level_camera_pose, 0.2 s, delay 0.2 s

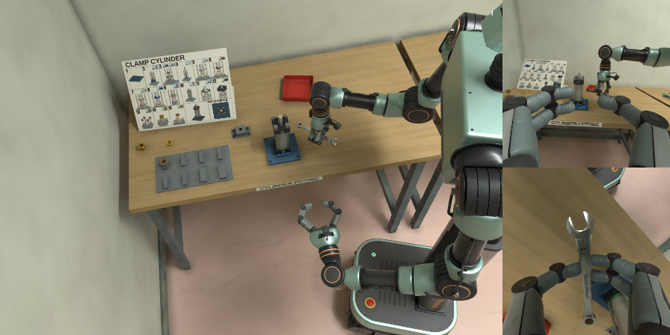R 144 1379 1017, 5 100 -2, -59 1 -81, 10, tips 0 -15 129, 12 12 130, -12 12 130. L 92 1237 662, -16 -11 98, 99 0 16, 29, tips 0 24 129, 12 -23 131, -12 -23 131. Base. Camera 2317, -7 84 54, 100 9 0
R536845504505600498441501419010t500500500i500500500m500500500 L523809415484489598599500516029t500500500i500500500m500500500 B500500500

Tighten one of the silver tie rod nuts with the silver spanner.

R533837510504600497425501434000t500505497i500495498m500496497 Li500501500
